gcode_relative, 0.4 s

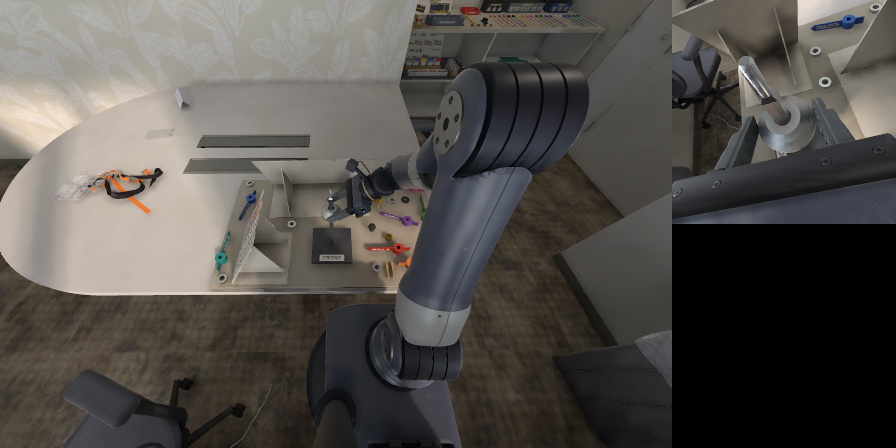R 422 165 246, -1 77 -64, 100 1 0, 62. Base. Head 0 56. Camera 12 153 778, 56 0 -83, 0 -100 0

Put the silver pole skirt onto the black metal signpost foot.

G91 G1 X0.0 Y0.4 Z-10.3 A0.0 B0.0 C0.0 S52.4
